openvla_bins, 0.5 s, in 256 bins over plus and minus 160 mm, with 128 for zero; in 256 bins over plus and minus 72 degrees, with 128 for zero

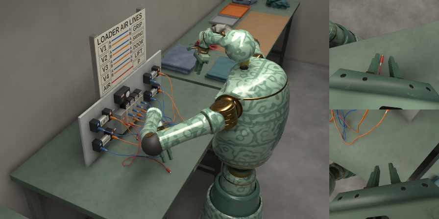R 191 -226 2108, -20 84 50, -31 -54 78, 26. L 13 233 1699, 32 95 6, -83 31 -45, 26. Base. Camera 1234, 1 -82 -57

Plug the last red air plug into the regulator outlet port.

128 128 128 128 128 128 59 127 135 134 128 128 128 61 128 128 128
